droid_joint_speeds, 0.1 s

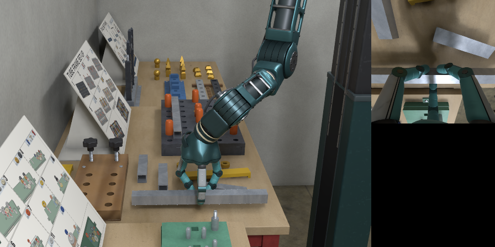R joints -56 12 73 -40 -84 -90, 344 272 0, 0 0 -100, -87 49 0, 25, tips 0 -18 150, 15 9 150, -24 14 153. Torso joints 837. Base. Camera 425 1305 599, -4 -93 -37, -100 4 1

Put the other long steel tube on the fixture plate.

[0.16, -0.21, 1.08, -0.02, -0.66, -0.53, 0.94, 0.000, 0.024, -0.011, -0.024, -0.012, -0.011, 0.029, -0.009, -0.010, 0.000, 0.000, 0.000, 0.00]
